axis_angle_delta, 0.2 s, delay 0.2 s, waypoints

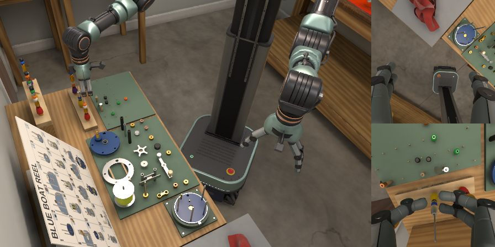R 493 -479 94, 0 -1 -100, 76 65 0, 17, tips 0 -18 129, 12 17 131, -12 16 130. L 657 237 311, 0 0 -100, 0 -100 0, 126, tips 0 75 145, 12 -74 147, -12 -74 147. Base. Camera 1242 185 1007, -63 -21 -75, -39 92 7

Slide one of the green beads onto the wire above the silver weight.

right position: -4.1 5.5 -2.1; rotation: 0.02 0.01 1.00 23.3; gripper: 1.8; thumb: 0.0 0.0 0.0; index: 0.0 0.1 0.0; middle: 0.0 0.0 0.0
left position: 0.0 0.1 0.0; rotation: -0.28 -0.96 -0.01 0.1
base: 0.0 0.0 0.0
